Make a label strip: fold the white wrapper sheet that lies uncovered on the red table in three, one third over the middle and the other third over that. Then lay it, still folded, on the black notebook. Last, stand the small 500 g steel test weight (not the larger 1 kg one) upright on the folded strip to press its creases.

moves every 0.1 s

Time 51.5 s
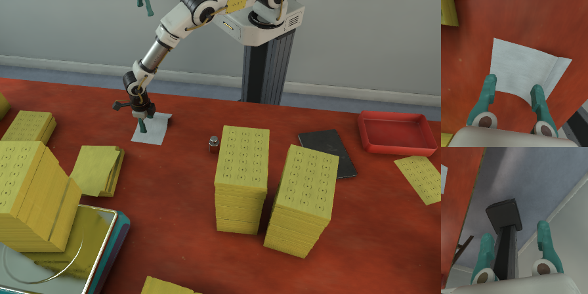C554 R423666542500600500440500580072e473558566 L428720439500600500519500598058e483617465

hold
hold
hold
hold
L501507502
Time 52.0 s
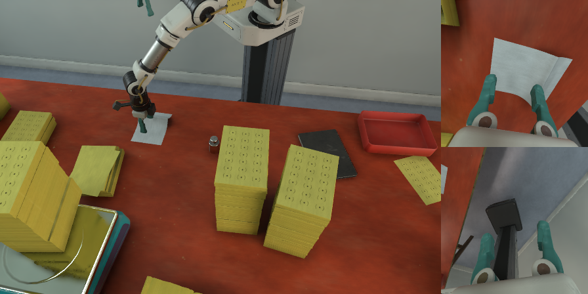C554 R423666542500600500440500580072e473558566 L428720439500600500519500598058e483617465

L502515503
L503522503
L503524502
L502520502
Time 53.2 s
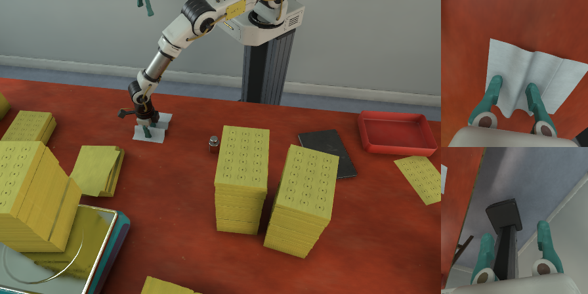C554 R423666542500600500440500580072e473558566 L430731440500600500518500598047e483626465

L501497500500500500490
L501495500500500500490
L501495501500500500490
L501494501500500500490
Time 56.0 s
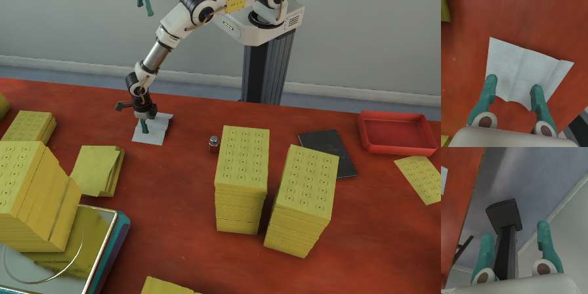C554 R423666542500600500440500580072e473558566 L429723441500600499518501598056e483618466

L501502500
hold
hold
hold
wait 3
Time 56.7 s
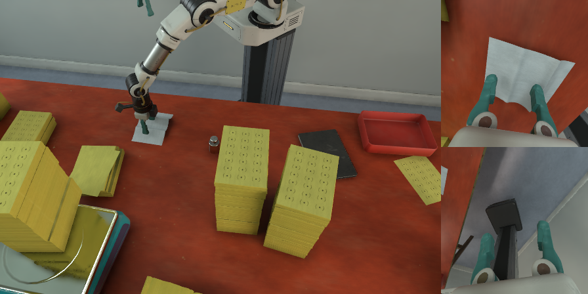C554 R423666542500600500440500580072e473558566 L429723440500600500518500598056e483619465

L501503500
L501507500
L502513499500501500500
L502516499
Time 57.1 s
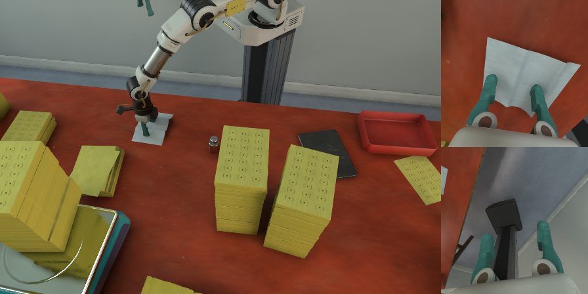C554 R423666542500600500440500580072e473558566 L429727440500600500519500598056e483622465

L502515499
L501510500500500501491
L502504500
L502500500500500500482
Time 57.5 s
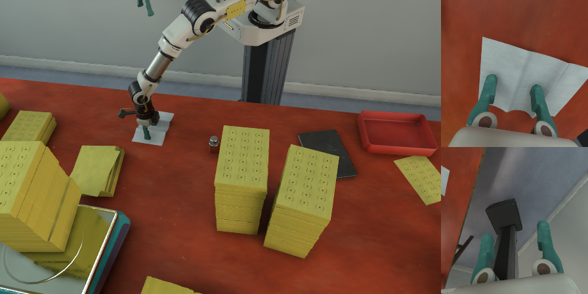C554 R424666542500600500440500580072e473558566 L430731440499600500519500598056e483626465

L502500500
L502500500
hold
L502500500500500500490
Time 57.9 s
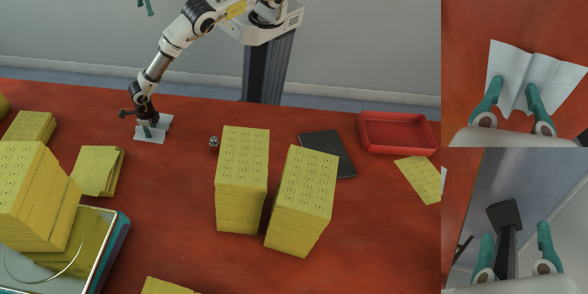C554 R423666542500600500440500580072e473558566 L430731440500600500519500598034e483626465

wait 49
L501500501500500500490
L501500501500500500490
L501499501500500500490
hold
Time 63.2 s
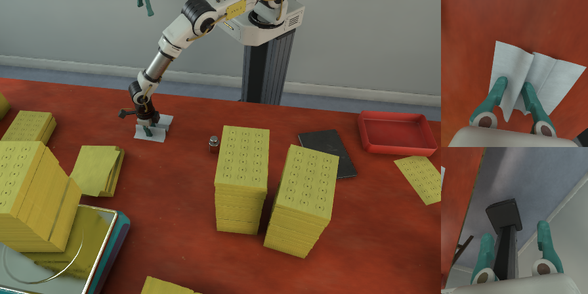C554 R424666542500600500440500580072e473558566 L430731440500600500519500598018e483626465

L501499500
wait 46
L501498501
L501497501500500500493
L501496500
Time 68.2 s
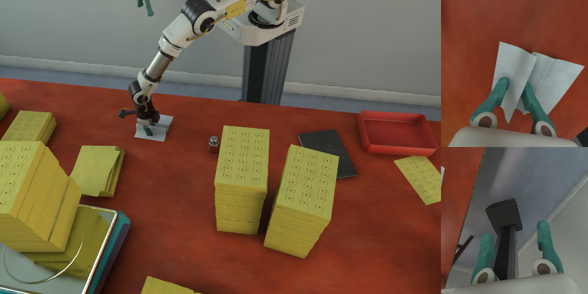C554 R423666542500600500440500580072e473558566 L430730440500600500519500598018e483625465

L501496500
L501496500
L501497501500500500495
L501497501
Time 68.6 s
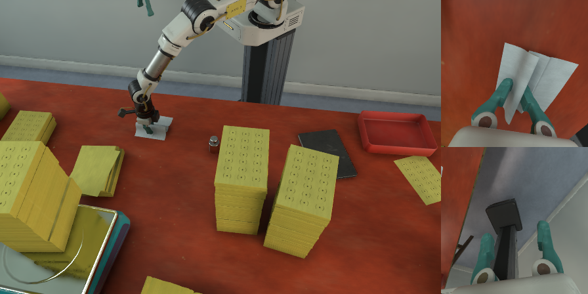C554 R423666542500600500440500580072e473558566 L430729440500600500519500598002e483624465

L501497501500500500495
L501496500
L501496500
hold
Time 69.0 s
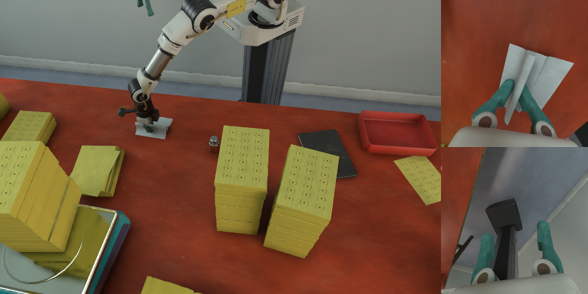C554 R423666542500600500440500580072e473558566 L430728440500600500519500598001e483623465

L501497501
L501497501
L501497500
L501498500
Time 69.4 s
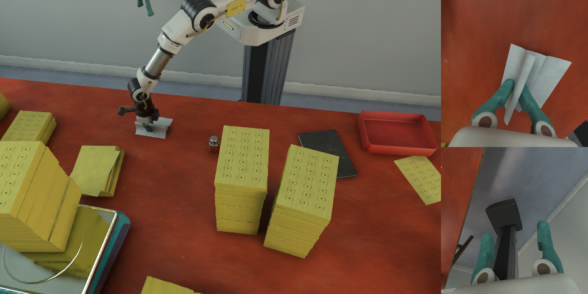C554 R423666542500600500440500580072e473558566 L430727440500600500519500598001e483623465

L501495501499500501500
L501490502498500501500
L500483503496500501500
L500474505495500501500
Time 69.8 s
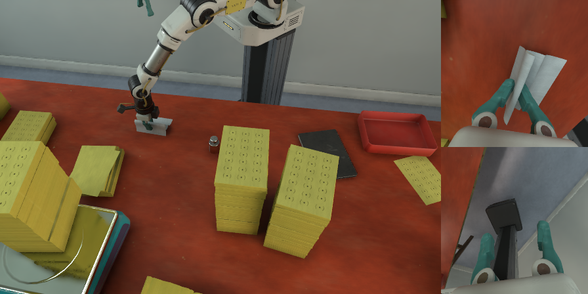C554 R423666542500600500440500580072e473558566 L430724440499600497519503598001e483618466

L500472505495500501500
L501477504496500500500
L501487502497500500500
L501494501
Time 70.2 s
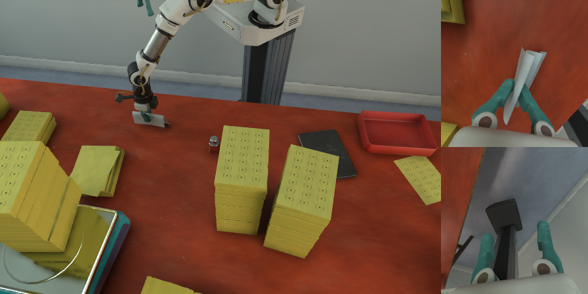C554 R424666542500600500440500580072e473558566 L430715442498600491519509598001e483608469

hold
hold
hold
hold
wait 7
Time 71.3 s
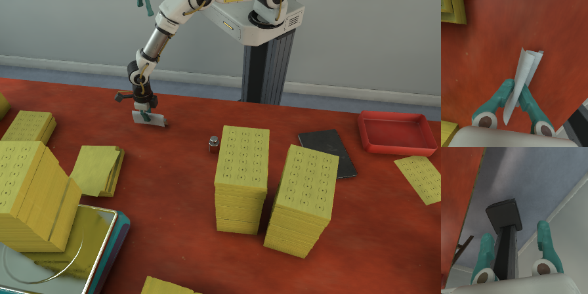C554 R423666542500600500440500580072e473558566 L430715442498600491519509598001e482608469

hold
hold
hold
hold
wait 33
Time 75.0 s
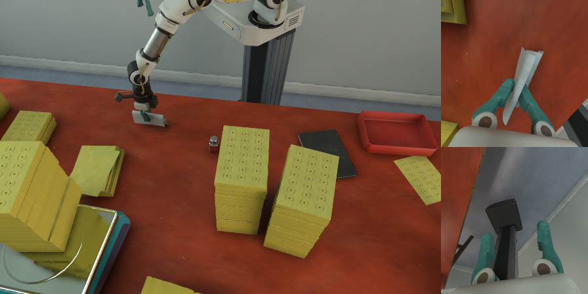C554 R423666542500600500440500580072e473558566 L430715442498600491519509598001e482608469

L501496499497500500500
L501491498493500501500
L500485496488500502500
L500481495484500503500
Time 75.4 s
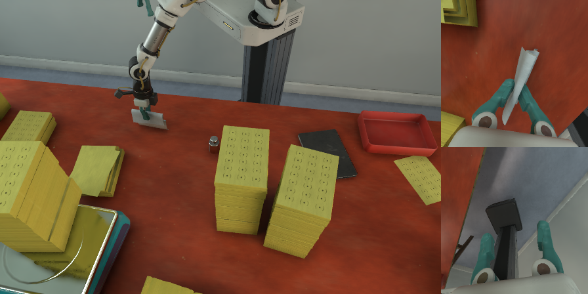C554 R423666542500600500440500580072e473558566 L430712441496598483519518597001e481604473

L499481494481500503500
L499484493480500504500
L499490492480500504500
L500498491480500503500
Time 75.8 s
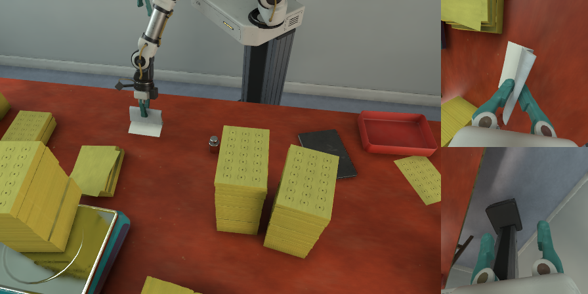C554 R423666542500600500440500580072e473558566 L429706437491589455517546587001e477600488

L499505491479500503500
L498510492479500504500
L499515493479500504500
L499519495480500504500
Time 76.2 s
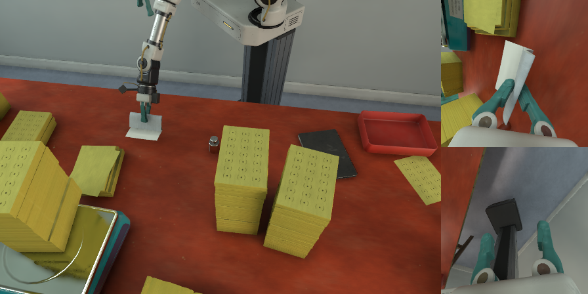C554 R423666542500600500440500580072e473558566 L429711434487573433514568572001e472614507

L500523501483501504500
L501527509488501503500
L503526515492500502500
L505523519
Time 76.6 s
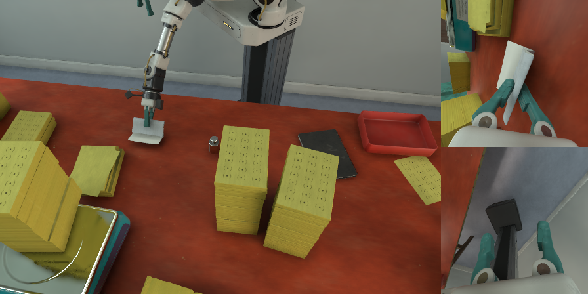C554 R423666542500600500440500580072e473558566 L429722438485562423512578561001e474633519

L506520521
L505517521
L504513516
L503508511500500500510
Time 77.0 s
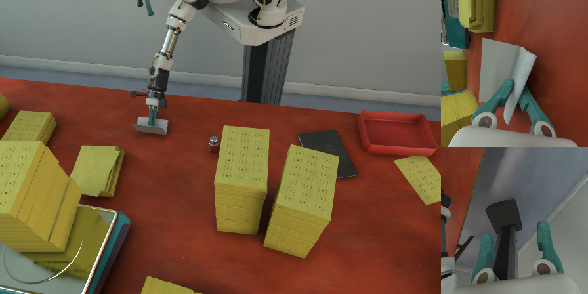C554 R423666542500600500440500580072e473558566 L431728445485561423511579560001e476639524

L503503507500500500508
L502499506500501500514
L503496513
L505496522501500500515
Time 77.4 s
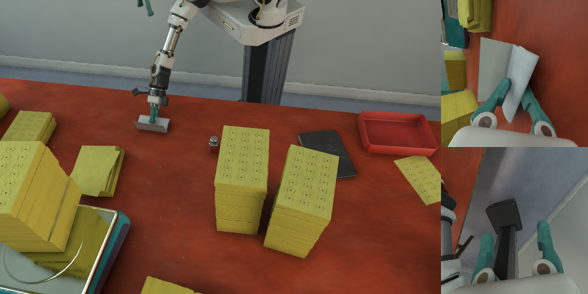C554 R423666542500600500440500580072e473558566 L431728450484561423512579560011e477639527

L506490526507499499500
L506484525513499497527
L505480517518500496500
L503480508521500496511
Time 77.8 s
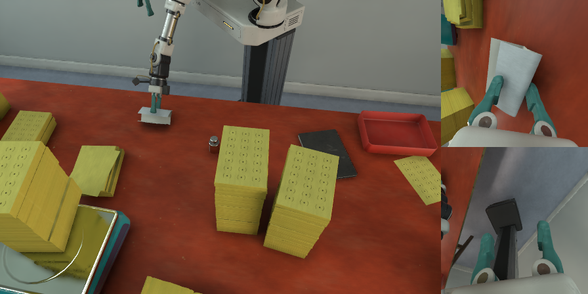C554 R423666543500600500440500580072e473558566 L433723458486572432514569571036e476625528

L501481500523500496500
L500483494525500495510
L499484488526500495500
L497484483527500495510
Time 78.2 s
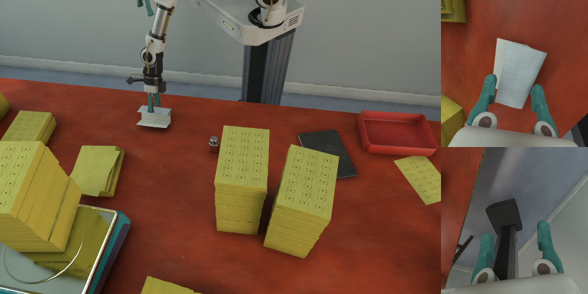C554 R423666542500600500440500580072e473558566 L433717457492591459518541589057e474604501

L496484481528500495500
L496483480527500496504
L497486483522500497500
L499490488516500498500
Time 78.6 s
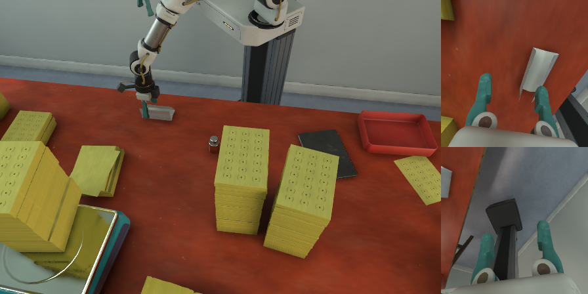C554 R423666542500600500440500580072e473558566 L432711450499600492520508598072e483602472

L500494494509500499500
hold
hold
hold
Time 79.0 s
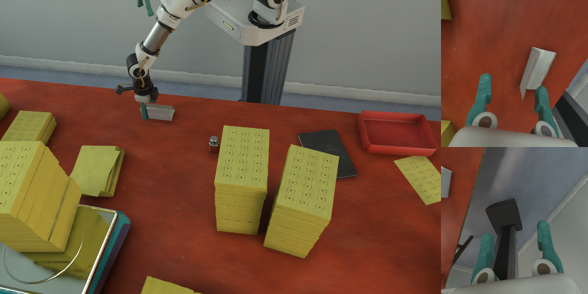C554 R424666542500600500440500580072e473558566 L431710448500600500520500598072e485603468

hold
hold
hold
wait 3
L503502509497499501500
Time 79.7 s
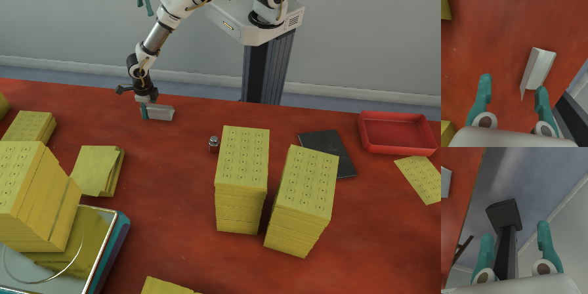C554 R423666542500600500440500580072e473558566 L431710448500600500519500598072e485603468

L504507518495499501496
L506515526491498502500
L506523527490498502494
L504528517492499501500
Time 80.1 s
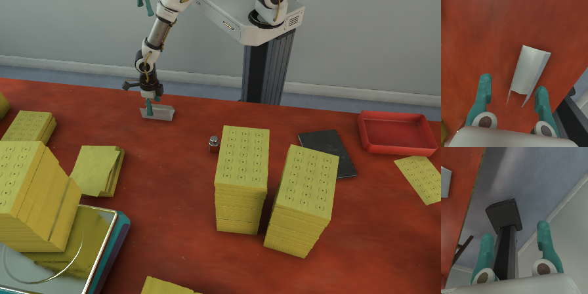C554 R424666542500600500440500580072e473558566 L433717458498599488517512598067e480602477

L502530504495500501500
L501525496494500501500
L500520494492500502500
L500513497491500502500
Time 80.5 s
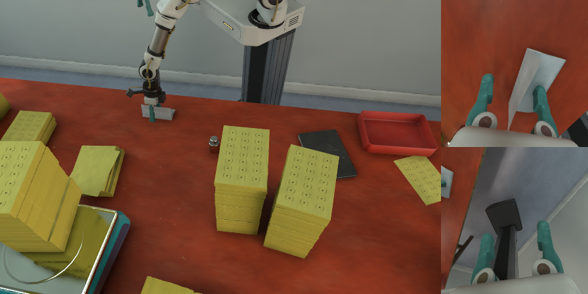C554 R423666542500600500440500580072e473558566 L433727457496598479517521596066e476610483

L500507499493500502500
L501502500495500501500
hold
hold
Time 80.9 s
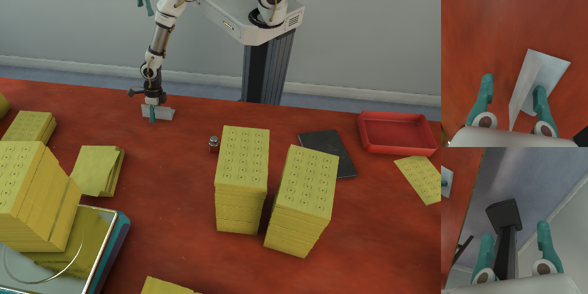C554 R424666542500600500440500580072e473558566 L433728457495596474516526595066e474612488

hold
hold
L501501501499500500496
L501500502498500500487
L502500504496500501500
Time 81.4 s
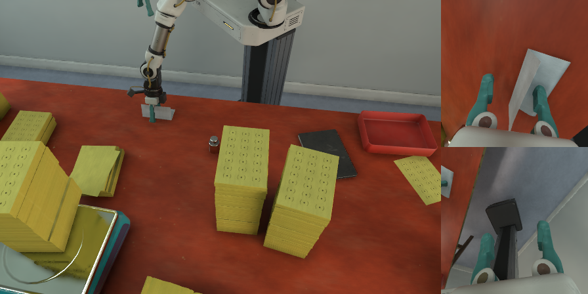C554 R424666542500600500440500580072e473558566 L433728457495596473516527595065e474612489

L502500505495500501477
L503501507494500501500
L502500506494500501488
L502500506494500501500
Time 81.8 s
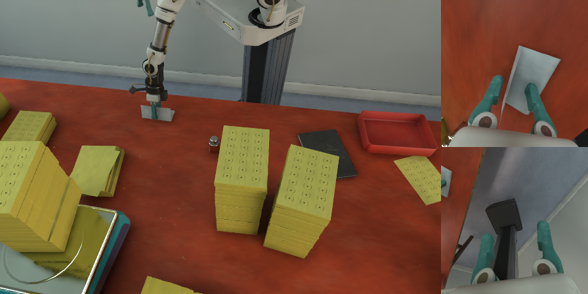C554 R423666542500600500440500580072e473558566 L434728459494594467516534593034e472612497

L502499505493500501493
L502500505
L501500505498500500496
L501501503
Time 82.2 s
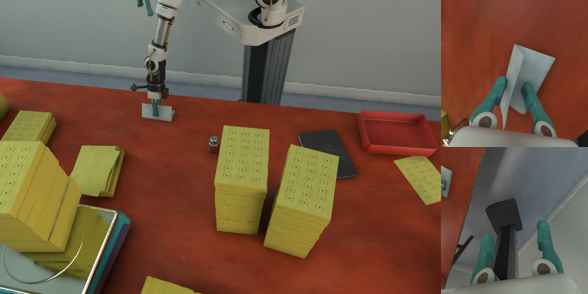C554 R423666542500600500440500580072e473558566 L434728461493592461516540590023e472614503

L501501502
hold
hold
L502500500501500500500
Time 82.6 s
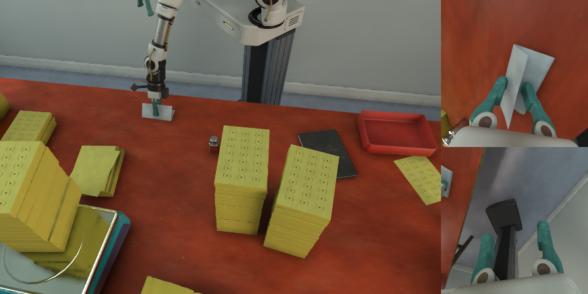C554 R423666542500600500440500580072e473558566 L434729462493592461516540590023e472614504

hold
L501500500
hold
L501501500501500500500
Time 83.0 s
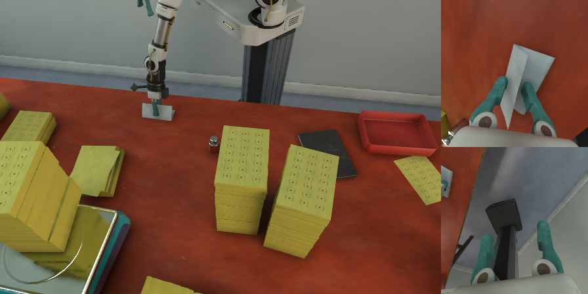C554 R423666542500600500440500580072e473558566 L434729462493592462516539591023e472614503

L501501500503500500500
L502502501507500499497
L502503501512500498500
L501504501515500497500
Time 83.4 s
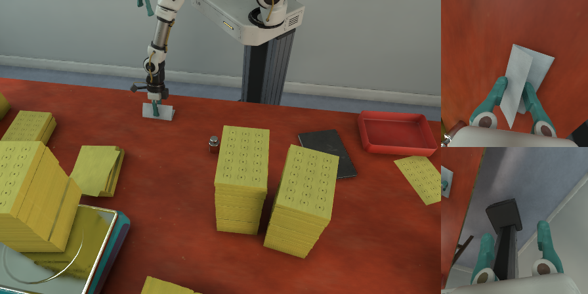C554 R423666542500600500440500580072e473558566 L434729462495595470516531594023e473612496

L501504500517500497500
L501504500517500498500
L501503500517500498500
L501503501515500498500
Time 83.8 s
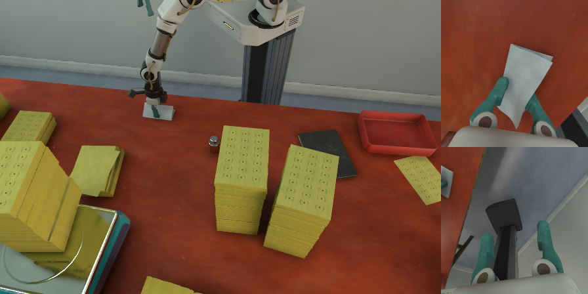C554 R424666542500600500440500580072e473558566 L434730462499600492517508598020e477613478

L501502500511500499500
L501501500507500500500
hold
hold
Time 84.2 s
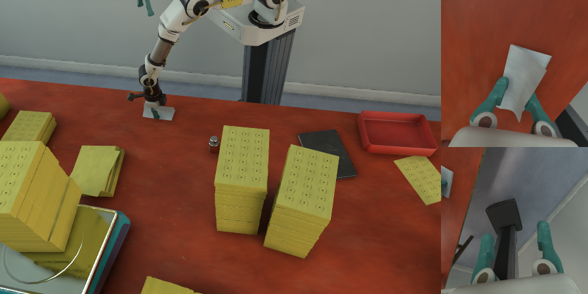C554 R424666542500600500440500580072e473558566 L434730462500600502517498599020e480615471

hold
L501501501503500499509
L501501501505500499519
L501500502507500499500
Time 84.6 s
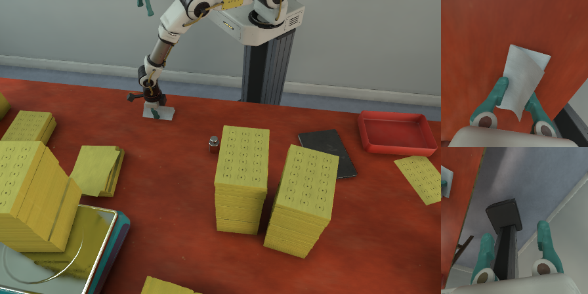C554 R423666542500600500440500580072e473558566 L434730462501600505517495598020e481616470

L502500504507500499531
L502500505
L503501506502500500505
L503502508
